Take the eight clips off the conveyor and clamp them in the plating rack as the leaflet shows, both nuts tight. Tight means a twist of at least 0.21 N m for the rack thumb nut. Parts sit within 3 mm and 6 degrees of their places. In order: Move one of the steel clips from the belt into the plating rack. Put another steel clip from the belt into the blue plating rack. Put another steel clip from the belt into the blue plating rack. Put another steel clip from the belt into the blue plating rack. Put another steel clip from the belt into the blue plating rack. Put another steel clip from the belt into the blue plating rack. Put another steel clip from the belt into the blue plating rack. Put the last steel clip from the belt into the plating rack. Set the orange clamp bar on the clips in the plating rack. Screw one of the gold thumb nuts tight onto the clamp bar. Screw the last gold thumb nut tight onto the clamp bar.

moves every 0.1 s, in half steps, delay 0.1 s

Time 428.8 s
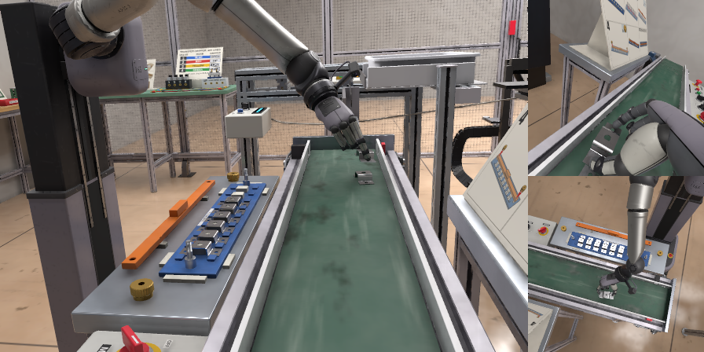C515 R542544452548588500499500400031t513510605i512570605m505538553r491536547e461461473

hold
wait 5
R499498502498498501500
hold
hold
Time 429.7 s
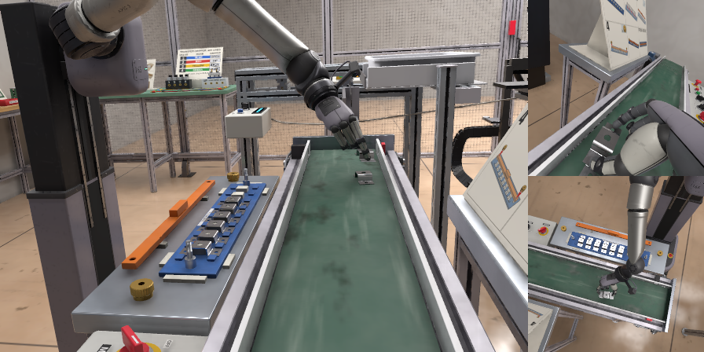C515 R542544452548588500499500400031t513510605i512570605m505538553r491536547e461461473

R497498503500502500500
hold
hold
hold
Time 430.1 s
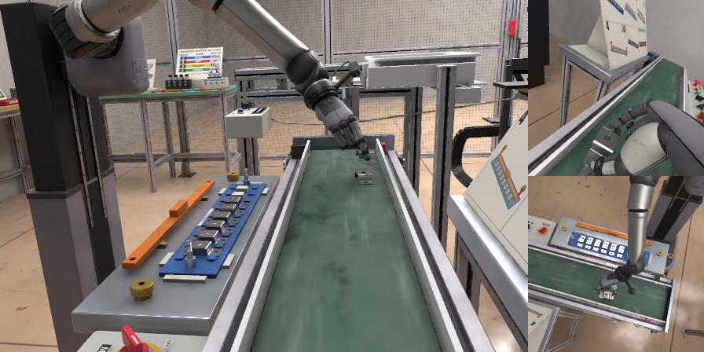C515 R542544452548588499499500400031t513510605i512570605m505538553r491536547e461461473

hold
R499496502499502498500
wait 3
R501498502
R501498502500498500500
hold
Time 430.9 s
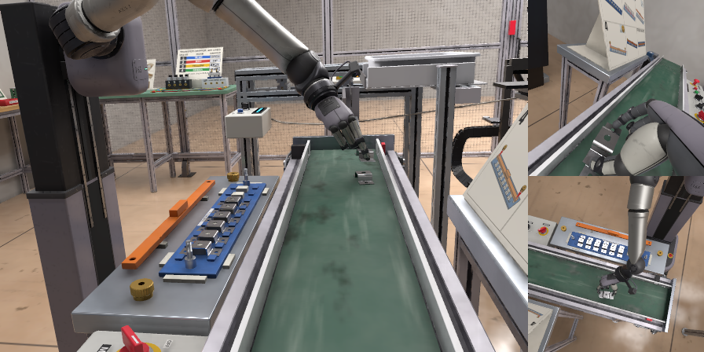C515 R542544452548588499498500400031t513510605i512570605m505538553r491536547e461461473

hold
hold
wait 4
R496498501501500502500
hold
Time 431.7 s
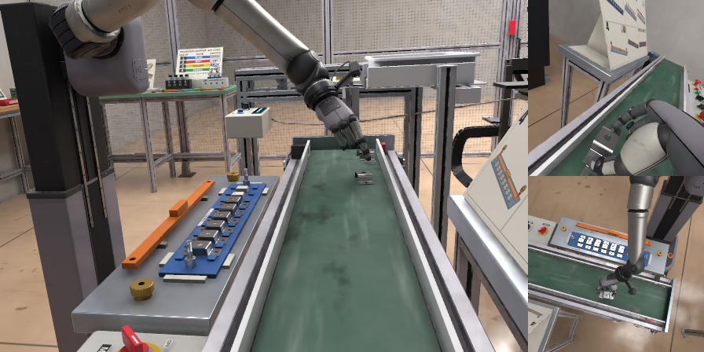C515 R542544452548588499499500400031t513510605i512570605m505538553r491536547e461461473

hold
R499496502
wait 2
R499496504499500498500
hold
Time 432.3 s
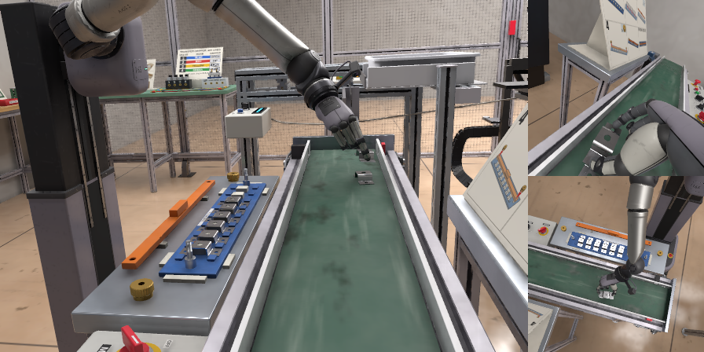C515 R542544452547588499499500400031t513510605i512570605m505538553r491536547e461461473

hold
R499498502
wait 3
R499498502500502500500
hold
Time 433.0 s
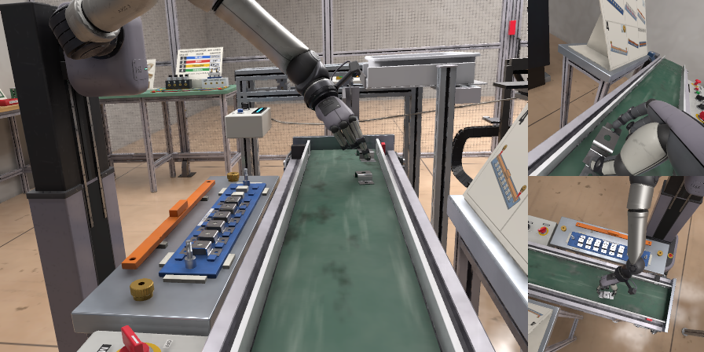C515 R542544452548588499499500400031t513510605i512570605m505538553r491536547e461461473

hold
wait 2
R497498503500498500500
hold
hold
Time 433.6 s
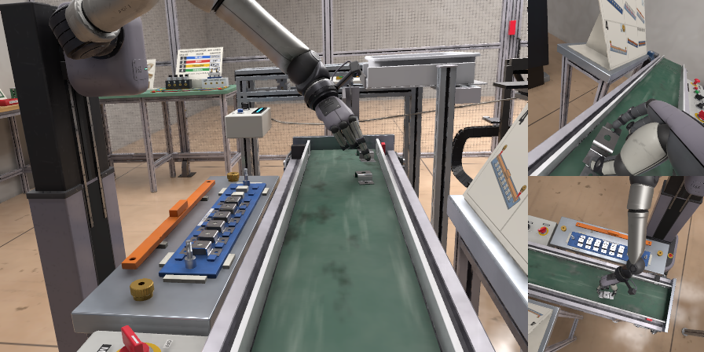C515 R542544452548588499498500400031t513510605i512570605m505538553r491536547e461461473

R499496502
hold
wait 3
R499498502498498499500
hold
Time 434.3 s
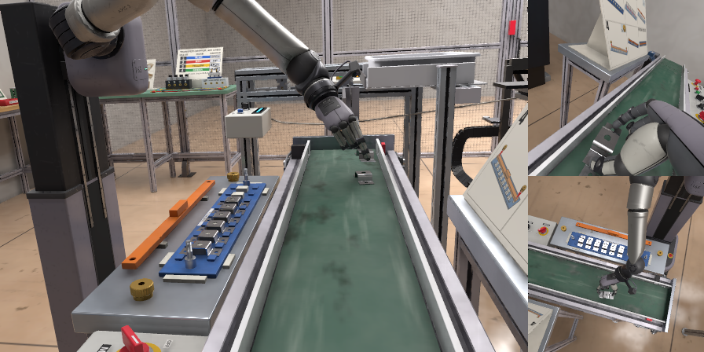C515 R542544452548588500499500400031t513510605i512570605m505538553r491536547e461461473

hold
hold
R499496502500502500500
R499496502501504502500
R499498502
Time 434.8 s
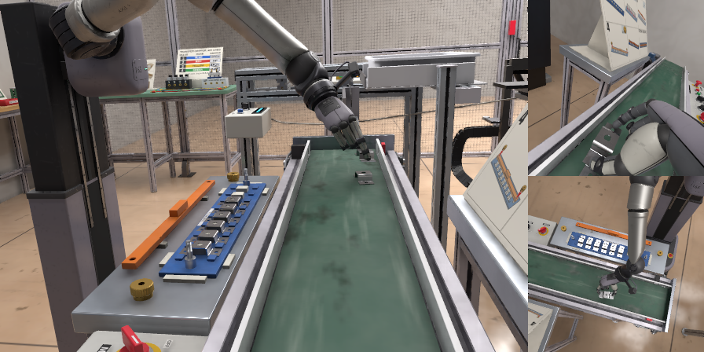C515 R542544452548588499499499400031t513510605i512570605m505538553r491536547e461461473

hold
hold
hold
R499496502499498498500
hold
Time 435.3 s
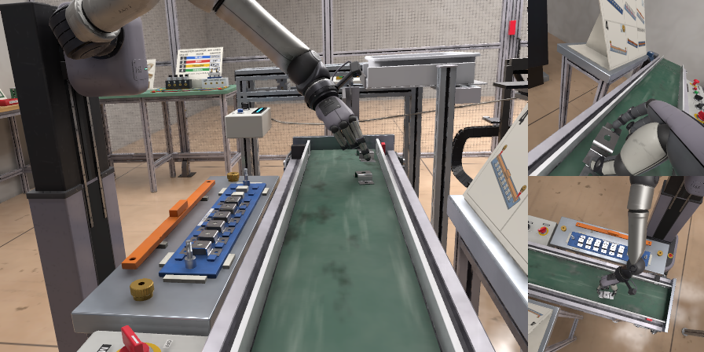C515 R542544452547588499498500400031t513510605i512570605m505538553r491536547e461461473

hold
hold
hold
R498498501500502500500
hold
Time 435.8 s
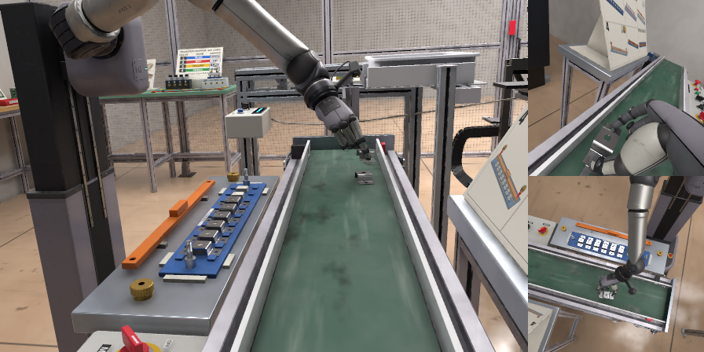C515 R542544452548588499499500400031t513510605i512570605m505538553r491536547e461461473

hold
hold
R497498505500498500500
R497498505500496500500
hold
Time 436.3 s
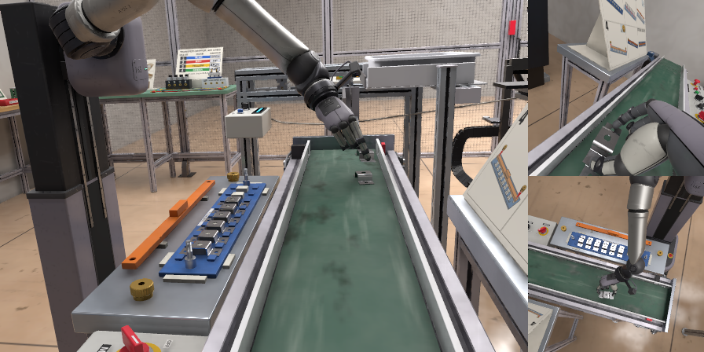C515 R542544452548588499499500400031t513510605i512570605m505538553r491536547e461461473

hold
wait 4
R499496502500502500500
hold
hold
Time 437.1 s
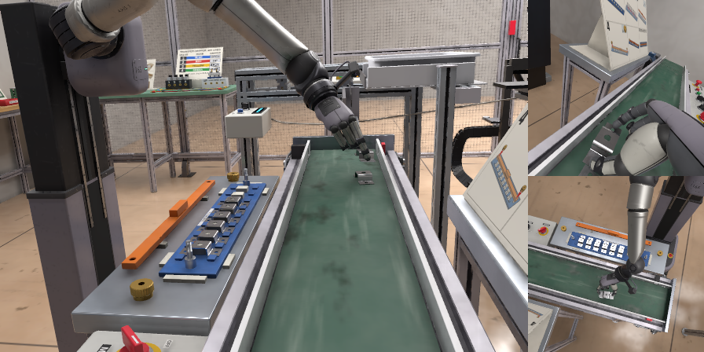C515 R542544452548588500499500400031t513510605i512570605m505538553r491536547e461461473

R501498502
hold
hold
hold
R497496503
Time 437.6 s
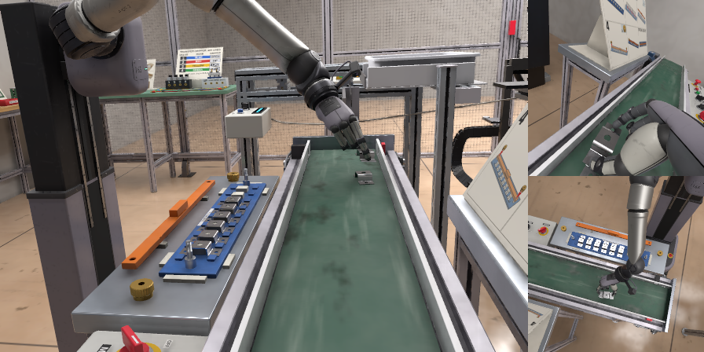C515 R542544452548588499499500400031t513510605i512570605m505538553r491536547e461461473

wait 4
R498498501
hold
hold
R499498502
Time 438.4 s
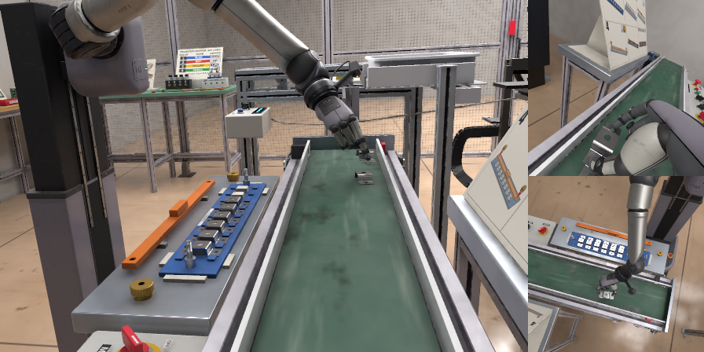C515 R542544452548588499499500400031t513510605i512570605m505538553r491536547e461461473

hold
hold
hold
R499498504
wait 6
R497496503
R496496501
R498496501499502498500
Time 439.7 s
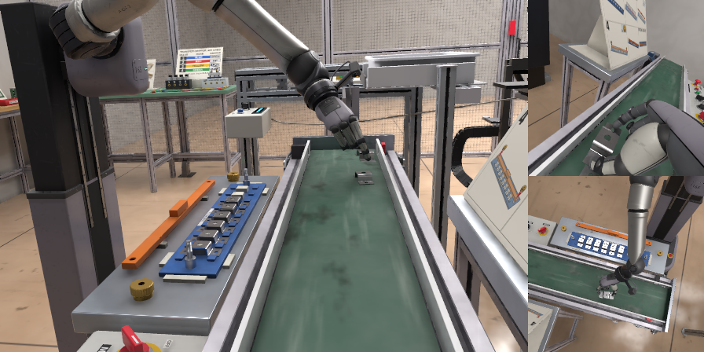C515 R542544453548588499499500400031t513510605i512570605m505538553r491536547e461461473

hold
R499498502
hold
hold
hold
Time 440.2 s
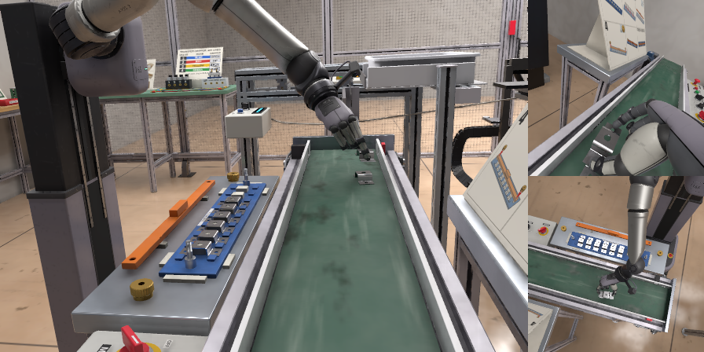C515 R542544452549587499498500400031t513510605i512570605m505538553r491536547e461461473

hold
R499496502501498502500
hold
hold
R499498502
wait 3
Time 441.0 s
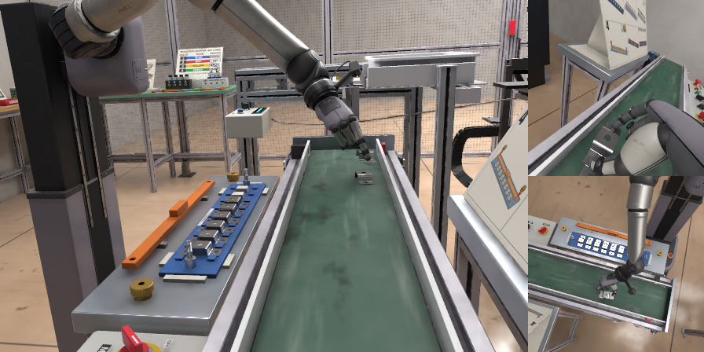C515 R542544452548588500499500400031t513510605i512570605m505538553r491536547e461461473

hold
R499498502498500499500
hold
hold
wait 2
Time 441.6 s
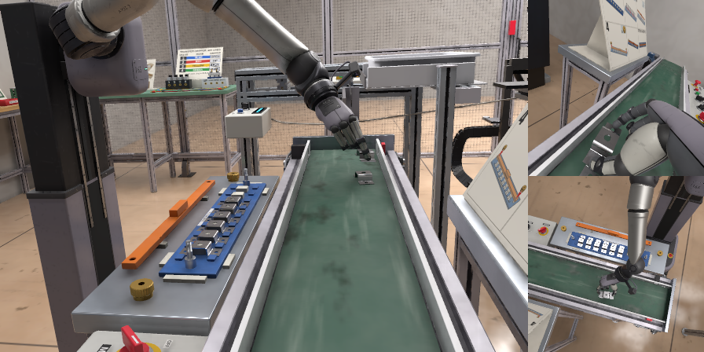C515 R542544452548588499499499400031t513510605i512570605m505538553r491536547e461461473

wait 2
R499496502502500501500
hold
R499496502
hold
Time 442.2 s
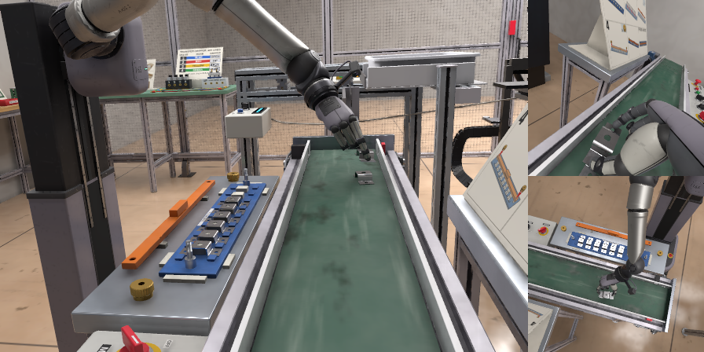C515 R542544452548588500499500400031t513510605i512570605m505538553r491536547e461461473

hold
hold
R497498503498500499500
hold
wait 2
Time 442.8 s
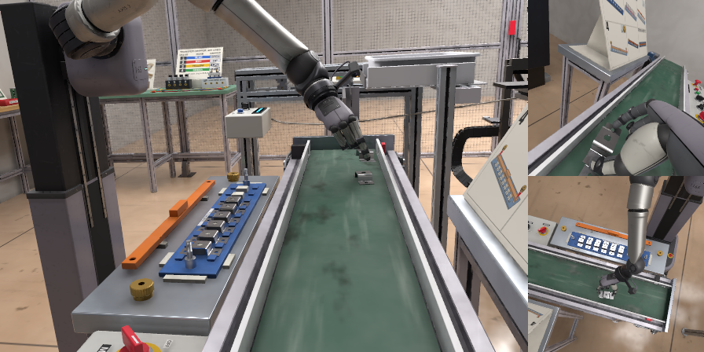C515 R542544452548588499499500400031t513510605i512570605m505538553r491536547e461461473

hold
R501498504
hold
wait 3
R496496501
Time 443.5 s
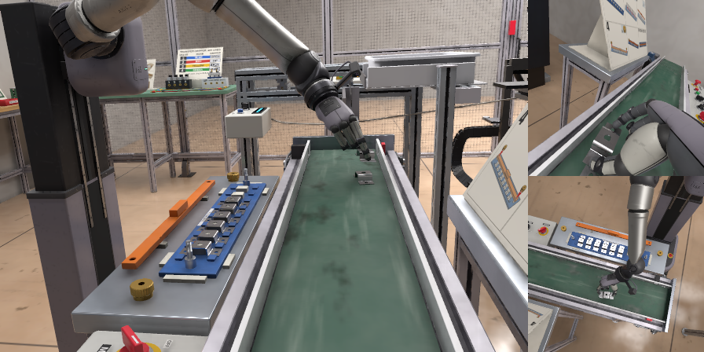C515 R542544453548588499499500400031t513510605i512570605m505538553r491536547e461461473

hold
R498496501502500499500
R499498502
hold
hold
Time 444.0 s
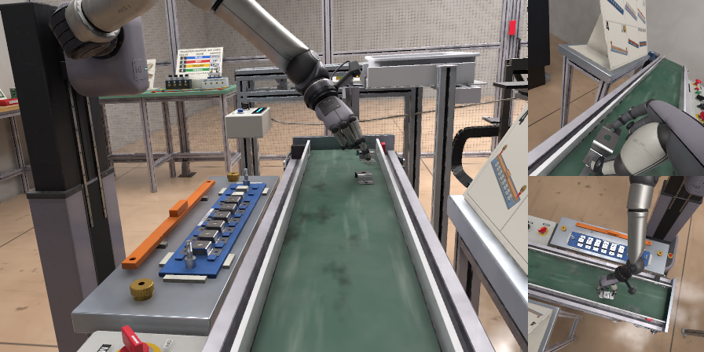C515 R542544452548588500499500400031t513510605i512570605m505538553r491536547e461461473

hold
R499496502498500501500
hold
hold
R499498502
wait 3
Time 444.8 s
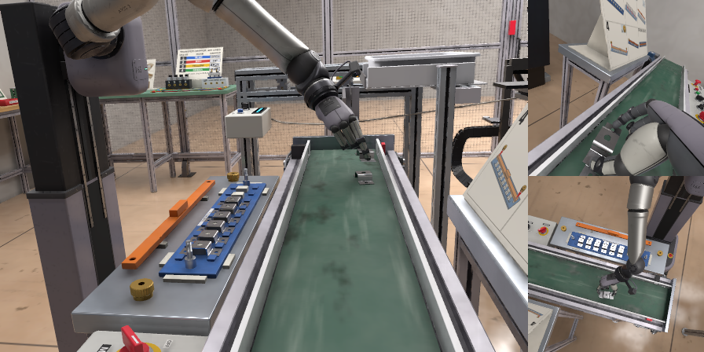C515 R542544452548588499499500400031t513510605i512570605m505538553r491536547e461461473

R497498503500498500500
hold
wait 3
R499496502499502498500
hold
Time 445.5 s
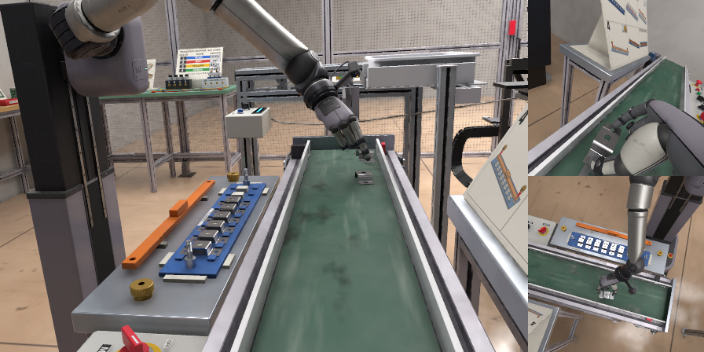C515 R542544453548588500500500400031t513510605i512570605m505538553r491536547e461461473

hold
R499498502
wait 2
R499498502500502500500
hold
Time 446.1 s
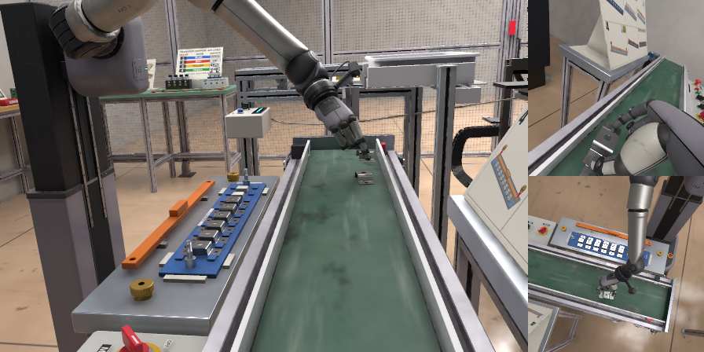C515 R542544452548587499499500400031t513510605i512570605m505538553r491536547e461461473

hold
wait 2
R499498502499498502500
hold
hold
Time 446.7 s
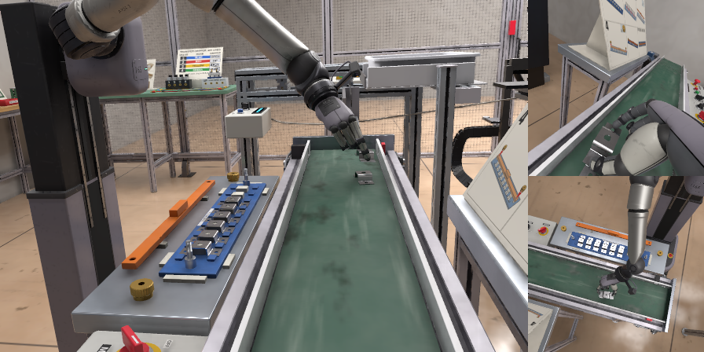C515 R542544452548588499499500400031t513510605i512570605m505538553r491536547e461461473

hold
R498496501499502498500
hold
hold
hold
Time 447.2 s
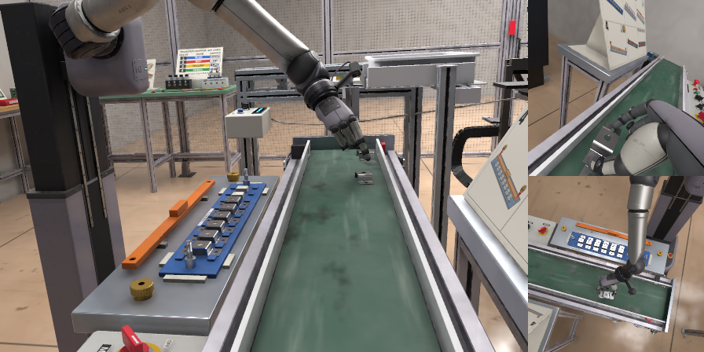C515 R542544452548588499498499400031t513510605i512570605m505538553r491536547e461461473

hold
R499498504502498499500
hold
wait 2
R499496502498498501500
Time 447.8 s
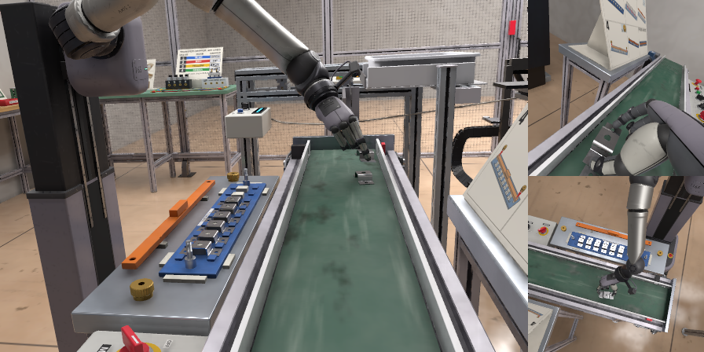C515 R542544452548588500499500400031t513510605i512570605m505538553r491536547e461461473

hold
hold
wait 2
R497498503500502500500
hold
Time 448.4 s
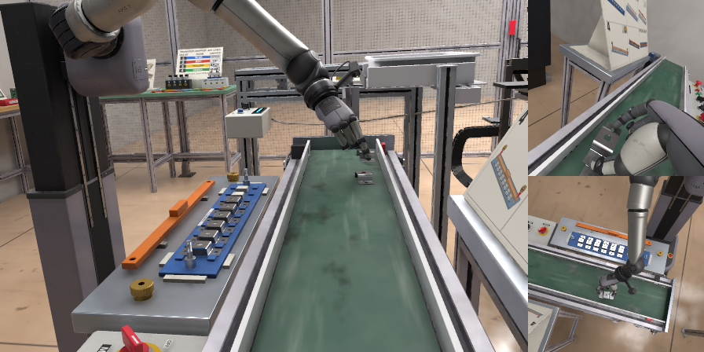C515 R542544452548588500500500400031t513510605i512570605m505538553r491536547e461461473

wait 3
R498496501
hold
hold
R499498502
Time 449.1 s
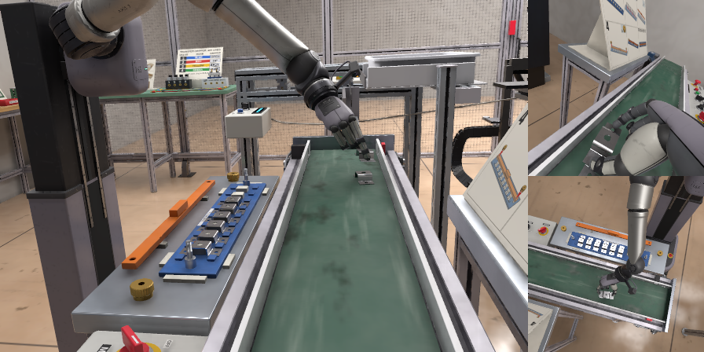C515 R542544452548588499499500400031t513510605i512570605m505538553r491536547e461461473

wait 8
R501498502499500498500
hold
hold
hold
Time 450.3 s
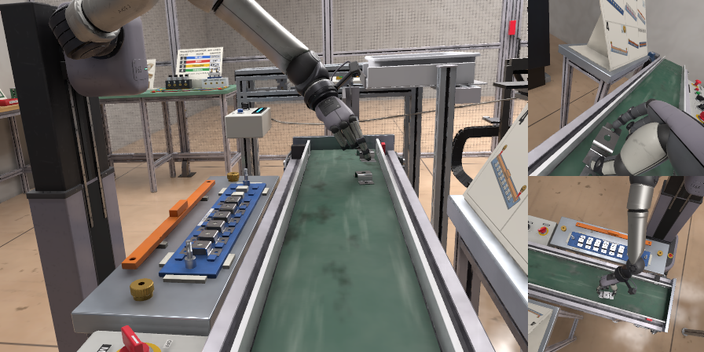C515 R542544452548588499499500400031t513510605i512570605m505538553r491536547e461461473

R497496503
hold
hold
hold
R499498504501500502500
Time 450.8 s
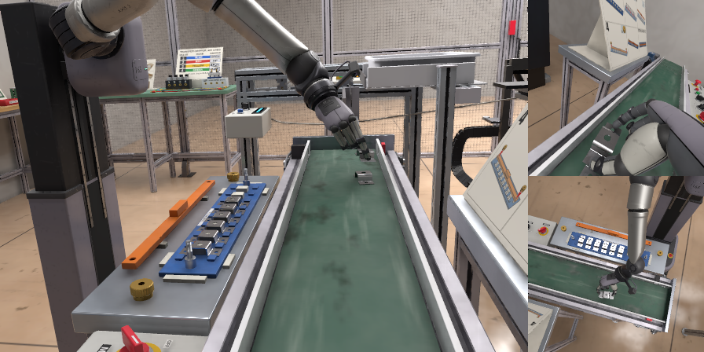C515 R542544452548588499499500400031t513510605i512570605m505538553r491536547e461461473

hold
hold
R499498502500498500500
hold
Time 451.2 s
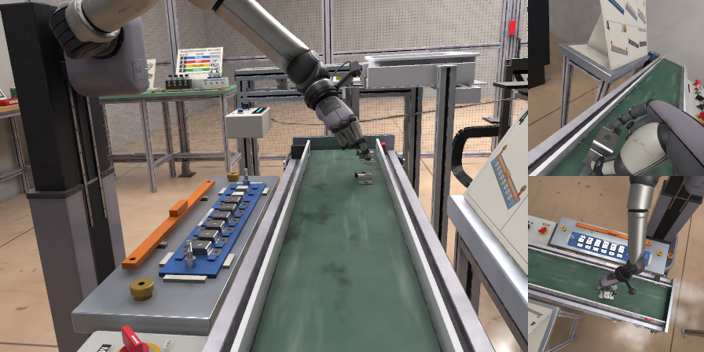C515 R542544453548588500499500400031t513510605i512570605m505538553r491536547e461461473

hold
hold
R497496503499502498500
hold
hold
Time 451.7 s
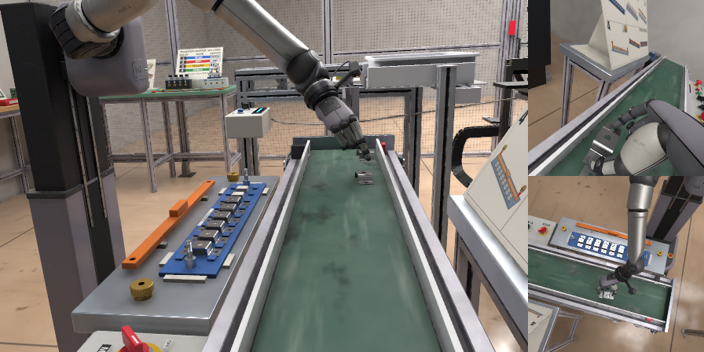C515 R542544452548588500499500400031t513510605i512570605m505538553r491536547e461461473

R499498502500502500500
hold
R499498502
hold
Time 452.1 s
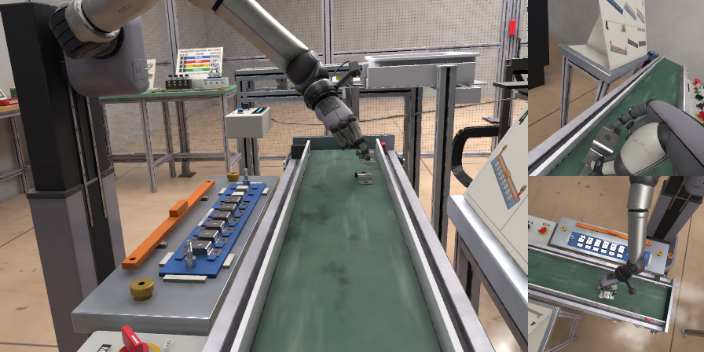C515 R542544452548588499498500400031t513510605i512570605m505538553r491536547e461461473

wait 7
R499496502498498501500
hold
hold
R499498502
hold
hold
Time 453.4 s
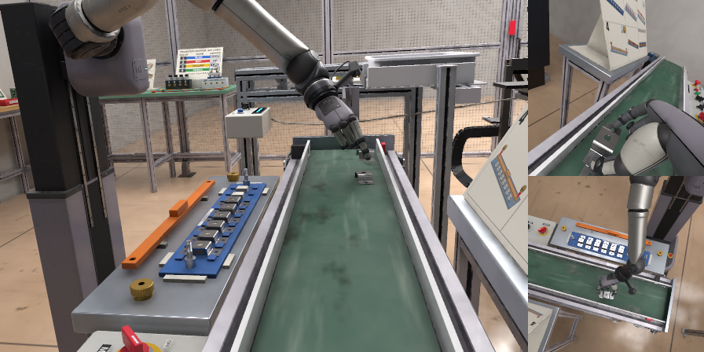C515 R542544452548588499499499400031t513510605i512570605m505538553r491536547e461461473

hold
hold
R498498501
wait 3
R499498502502498499500
hold
